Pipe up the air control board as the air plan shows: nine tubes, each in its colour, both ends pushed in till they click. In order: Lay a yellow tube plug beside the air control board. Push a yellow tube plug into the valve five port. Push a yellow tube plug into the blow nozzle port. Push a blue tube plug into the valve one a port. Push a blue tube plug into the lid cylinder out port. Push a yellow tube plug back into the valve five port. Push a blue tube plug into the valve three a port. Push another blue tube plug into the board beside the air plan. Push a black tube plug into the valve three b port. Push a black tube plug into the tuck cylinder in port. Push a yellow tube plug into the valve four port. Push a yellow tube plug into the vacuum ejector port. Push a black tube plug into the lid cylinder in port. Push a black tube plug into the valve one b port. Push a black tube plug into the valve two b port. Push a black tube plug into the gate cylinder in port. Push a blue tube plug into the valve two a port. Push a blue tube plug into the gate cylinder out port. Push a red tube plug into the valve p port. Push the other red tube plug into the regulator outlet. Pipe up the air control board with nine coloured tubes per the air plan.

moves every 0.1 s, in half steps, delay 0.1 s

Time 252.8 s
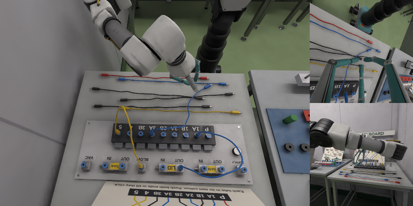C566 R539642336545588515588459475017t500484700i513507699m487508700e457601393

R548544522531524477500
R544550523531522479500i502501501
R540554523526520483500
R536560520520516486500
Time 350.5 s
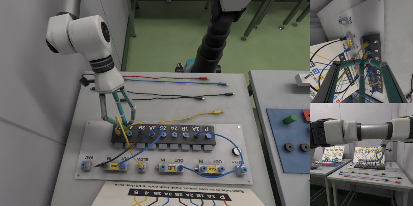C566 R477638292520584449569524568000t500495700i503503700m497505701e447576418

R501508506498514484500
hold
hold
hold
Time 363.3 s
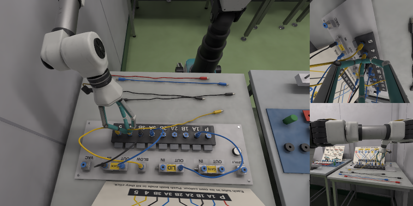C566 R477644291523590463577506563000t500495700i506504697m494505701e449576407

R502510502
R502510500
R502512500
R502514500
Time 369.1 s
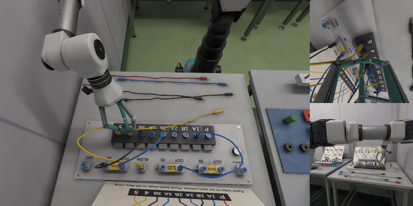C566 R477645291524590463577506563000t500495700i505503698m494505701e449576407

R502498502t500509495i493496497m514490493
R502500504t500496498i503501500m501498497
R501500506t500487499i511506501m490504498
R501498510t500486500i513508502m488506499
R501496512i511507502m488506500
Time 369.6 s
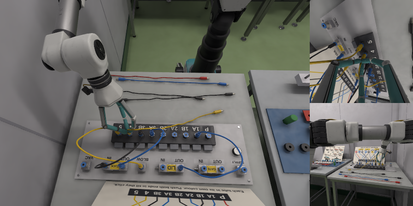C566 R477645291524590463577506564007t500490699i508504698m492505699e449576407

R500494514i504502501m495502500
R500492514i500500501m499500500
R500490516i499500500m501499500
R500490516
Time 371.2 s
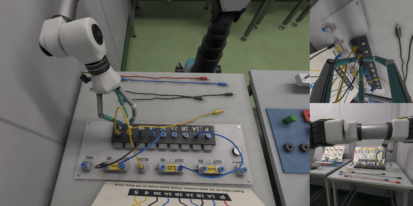C566 R476641300524590463577506563027t500481699i517510699m482510699e447576416

R500492516
R500492516
R500492514
R501492510
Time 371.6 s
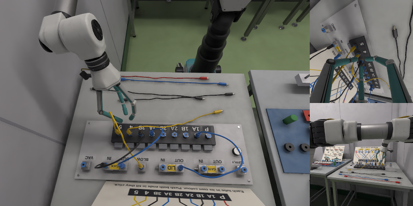C566 R476640302524590463577506563027t500481699i517510699m482510699e447576418

hold
hold
R504496502
hold
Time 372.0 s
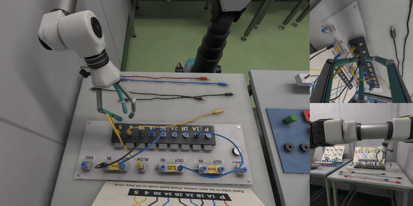C566 R475640303524590463577506563027t500481699i517510699m482510699e446576419

hold
hold
hold
hold
R511494509504504498500t500498500i501500500m499501500
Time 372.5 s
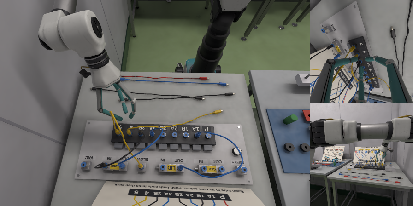C566 R475640303524590463577506563027t500481699i517510699m482510699e446576419

R520492518509510495500t500499500m500500501
R535486530515516492500
R544484539519522488500t500501500i499499500m501499500
R553482544524528485500t500504499i494497498m506497498
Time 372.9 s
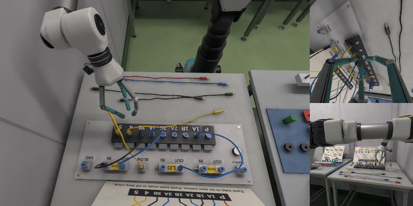C566 R479639306524591466581500559028t500479699i518510700m482510700e446576419

R559484545526530483500t500502500i498499500m502499500
R564486542528532483500t500503499i495498499m505497499
R564488536528532483500t500509497i489494496m512493496
R563492525530532483500t500499501i501501501m498501501
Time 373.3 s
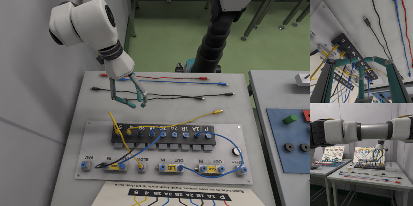C566 R488637314528593475589485543018t500483698i513508698m487507699e447575418

R562496517530532481500t500496502m494504502
R563500511528532481500
R561502509528532481500
R559502509528532483500
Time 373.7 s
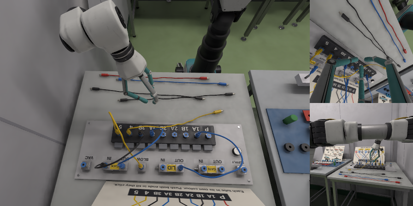C566 R499637317534593485593470521023t500482700i515509700m485509700e447575413

R557504509528532483500
R560506507528532483500
R560506505528532481500
R562508505528530481500
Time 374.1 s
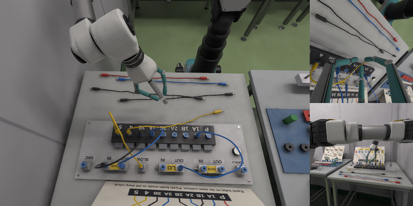C566 R510638319542591495591458495023t500482700i515509700m484509700e449576405

R562510505528532481500e507500473
R564512505528532483500
R564510503526532483500t500501500
R568512504526532483500
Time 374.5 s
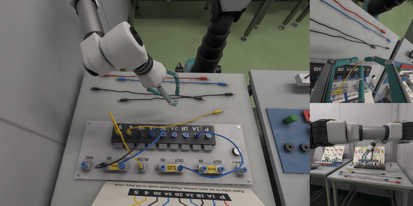C566 R520640320549587500584452474023t500482700i515509700m484509700e450576401

R570514502528532481500i499499500m501499500
R579518495528532481500t500505499i493496498m506496498
R588522486528532481500t500502500i498498500m502499500
R595528477528532483500t500505498i495497498m505497498
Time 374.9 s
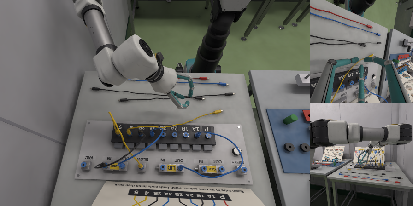C566 R534643319559580504571451449014t500486699i511506699m488507699e453578395

R598534471526532483500t500510497i488493496m512493496
R596542475526532483500t500501500i499499500m501499500
R587548482526532483500t500505499i492496498m507496498
R569554492522528484500t500495502i506504502m495504502
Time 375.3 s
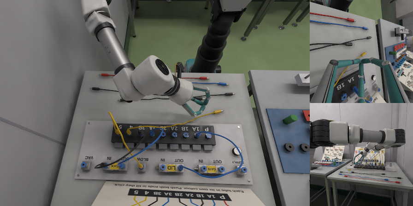C566 R549648315567574505557454432004t500490698i506503698m493504697e456581387

R552558500518522488500m495503502
R534556504511516491500
R522548505507510495500i502501501m498501501
R511530505
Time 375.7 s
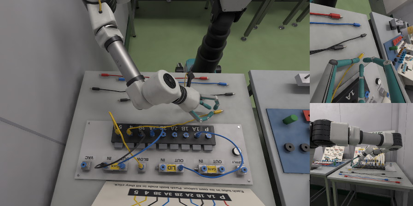C566 R558657315572569504545458421013t500487699i511506699m489506699e459587383

R506514505
R504502502500502500500
hold
R502498502
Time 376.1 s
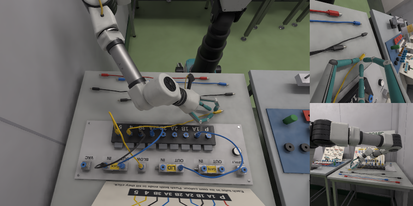C566 R559660315573569504543459420013t500487699i511506699m488507699e459589383

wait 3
R502498502
R504502502
R504508502
R504512500
R504512500
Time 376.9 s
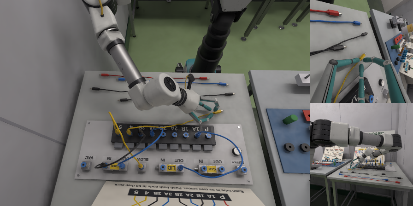C566 R559661315573569504543459420013t500487699i511506699m488507699e459589383

R504510502
R504508502
R504506502500500500500
R504504502
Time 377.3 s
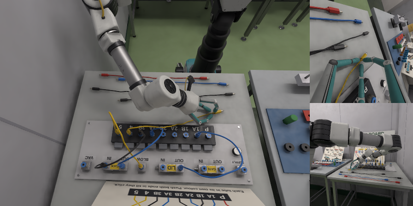C566 R559663315573569504543459420013t500487699i511506699m488507699e460590383

R504504502
hold
R502504502
hold
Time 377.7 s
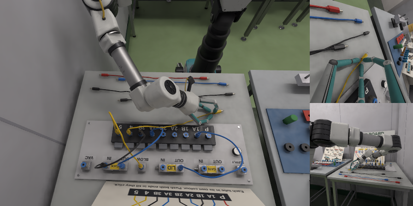C566 R559664315573568504543459420013t500487699i511506699m488507699e460590383

R502498502
R502496500t500499501
hold
Rt500499501
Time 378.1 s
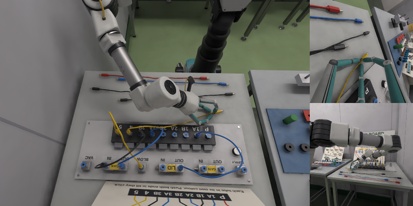C566 R559664315573569504543459420013t500487700i511506699m488507699e460590383

Rt500499501
hold
Rt500502500i499499500m501499500
R502502502t500506500i496498500m504498500
R502504502t500506499i496498500m504498500
R502504502t500506500i496498500m504498500
R502504502t500506500i496497500m504497500
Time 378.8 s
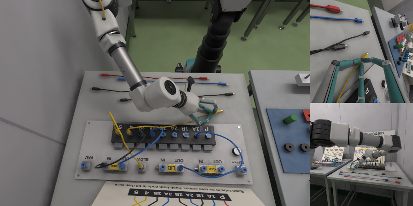C566 R559665315573569504543459420004t500493700i508504699m492505700e460590382

R502504502i496497500m504497500
Rt500507500i495497500m505496500
Rt500506499i494496499m506495499
Rt500505498i496497498m504496498
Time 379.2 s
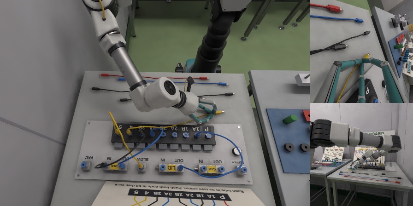C566 R559665315573568504543459420001t500497701i506504701m493506701e460591383

Rt500511495i487491494m513490494
Rt500513495i486491494m514489494
Rt500514495i485490493m515489493
Ri485489493m516488493
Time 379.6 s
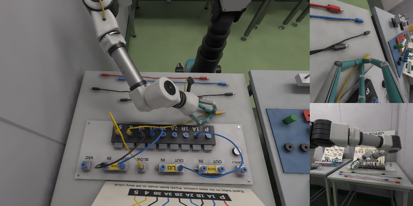C566 R559665315573568504543459420000t500497700i504504700m494506701e460591383

Rt500515494i483488492m517487492
Rt500516493i482487491m519486491
R502500502t500518493i481487490m520486490
R502490500t500519492i480486489m521485489
R500480500t500520492i479485489m523484489
R500472500t500520491i478485488m523484488
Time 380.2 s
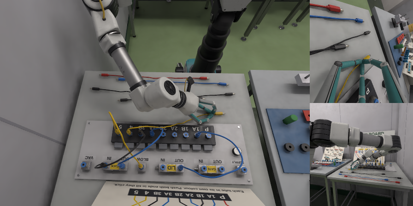C566 R559665315573569504543459420000t500497700i503505700m495506700e460591383

R500468502t500516494i484488493m517487492
R500466502t500512496i489490495m513489494
R500466502
R500466502t500513495
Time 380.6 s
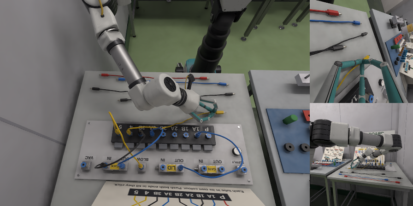C566 R559660315573569504543459420000t500497701i503504700m494506701e459589383

R500472502i488490494
R500480502
hold
hold
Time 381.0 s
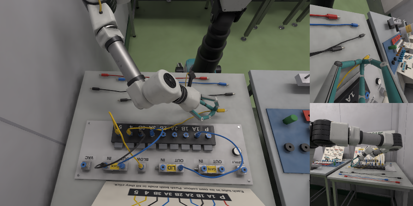C566 R558656315573569504543459420000t500497701i503504700m494506701e459587384

hold
hold
R495484509498498504500
R488470517495494507500
R475452527490490513500
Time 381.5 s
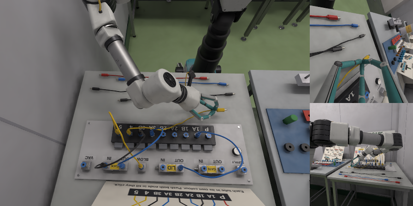C566 R557654316572570504544459420000t500497701i503504700m494506701e458586385

R464442534486486518500
R453430537483484522500
R447424538481482526500
R444424534481480528500
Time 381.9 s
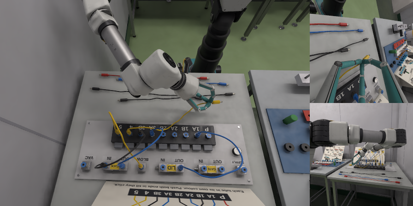C566 R549644321563578503555457429000t500497701i503504700m494506701e454580391

R443428526481480528500t500514495i487490494m515489493
R440430515481480528500t500513495i488490494m514490493
R439432509481480528500t500515494i486489493m516488492
R433432504481478528500t500513495i488490494m514489493
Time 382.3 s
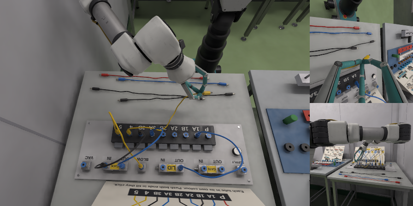C566 R540635324552586500568459439000t500497701i502504700m494506701e453576395

R429436502481478528500
R423438501480478530500
R421440501480480530500
R419442501480480530500
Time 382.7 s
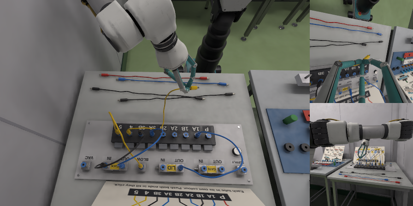C566 R524624323536593494582465455000t500497701i502505700m494506701e451572399

R420446499478480530500
R418448499478478530500
R416448498478478530500
R418450499478478530500
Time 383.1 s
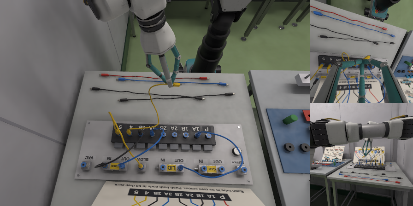C566 R511616322523596486591473467000t500497701i502505700m494506701e450571402

R418452499480480530500
R418454499480482530500
R416454496481482528500
R415456490481482526500
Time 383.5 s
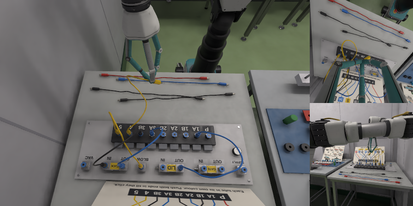C566 R496609321509597477597486481000t500497701i502505700m494506701e449570408

R414456482481482524500
R410458478483482524500
R408460473483484526500
R409460467481484526500
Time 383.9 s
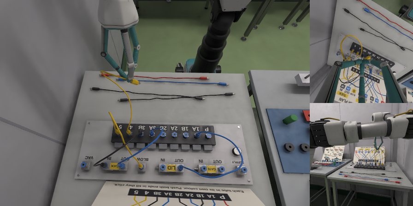C566 R478601316498594466600500494000t500497701i502505700m494506701e448570413

R414464464481484526500
R420470459481482524500
R424478457481482524500
R429486454481484524500
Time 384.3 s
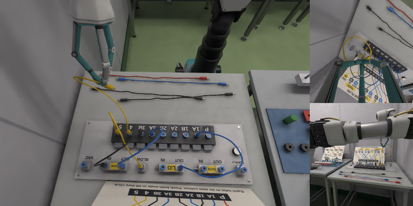C566 R463596308490589456599513503000t500497701i502505700m494506701e447571416

R433492452483486522500
R438498443486488518500
R440504431488490515500
R441510417490492513500
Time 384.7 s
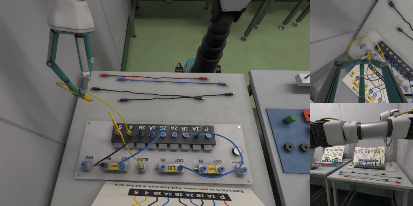C566 R452595298484584447597524509000t500497701i502505700m494506701e447571415

R444516411490492513500
R451520406490494513500t500515494i486489493m516488492
R460524409491494511500t500517493i484487492m519487491
R471530416491494511500t500519492i481486490m521485489
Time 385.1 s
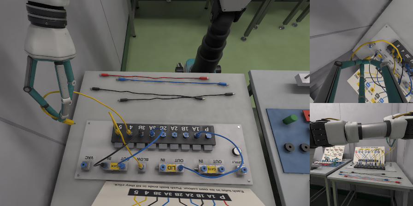C566 R442599282481580443594531512000t500497701i502505700m494506701e449571407

R482536427491492511500t500520491i479485489m523484488
R489548438t500522490i477483487m525483486
R494562447t500520491i479485489m523484488
R499580454t500514494i486489493m516488492e507496473
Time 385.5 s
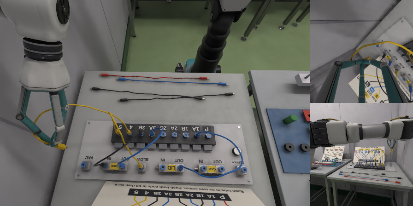C566 R439605271480577440593535514000t500497700i502505700m495506700e450571402

R502594464t500512495i489490494m513490494e506498479
R503596478
R505598493t500515494i486489493m516489492
R504590500t500513495i489490494m514490493
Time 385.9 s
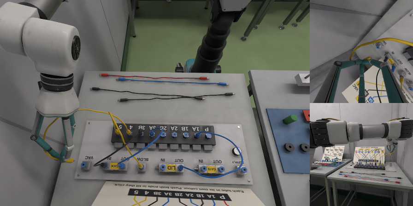C566 R439623265479577439592536514000t500497700i502504700m494506701e452572398

R504580504
R503560506
R504544504
R504524504
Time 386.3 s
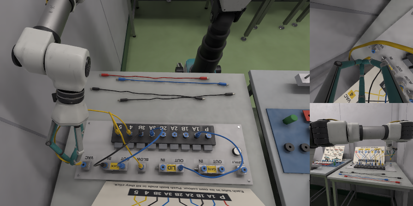C566 R439634265479577439592536514000t500497700i502504700m494506701e451574398

hold
hold
hold
hold
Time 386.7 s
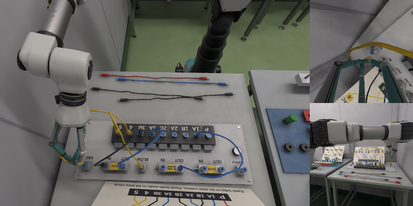C566 R439637265479577439592536514000t500497700i502504700m494506701e451575399

R504498502
R506502505497496506500
R506508505496494514500
R505512507494490519500
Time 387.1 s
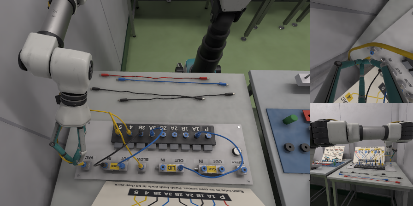C566 R439637265478576438591538515000t500497700i502504700m494506701e451575399

R507512505494490521500
R506512505494490519500
R506512505494490519500
R506510505496492516500
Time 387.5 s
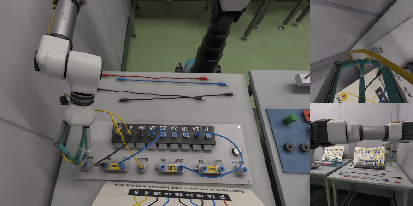C566 R440640265473571434585549518000t500497700i502504700m494506701e450576401

hold
hold
hold
R502496502
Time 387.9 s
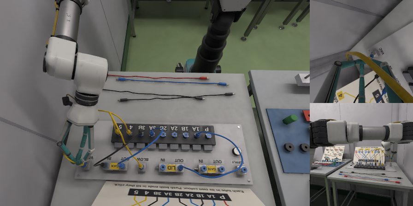C566 R440641265472569433583553520000t500497700i502504700m494506701e450576402

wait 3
R502496502
R500496502
hold
hold
R502498500
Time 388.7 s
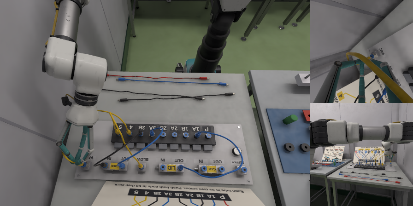C566 R439641265472569433583553520000t500497700i502504700m494506701e450576402

R502500500
R504502500
R504504502
R504502502
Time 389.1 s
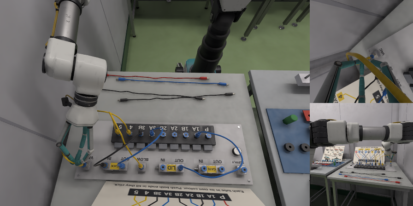C566 R439641265472569433583553520000t500497700i502504700m494506701e450577402

R502502502
R502502502
R502502502
R504502502
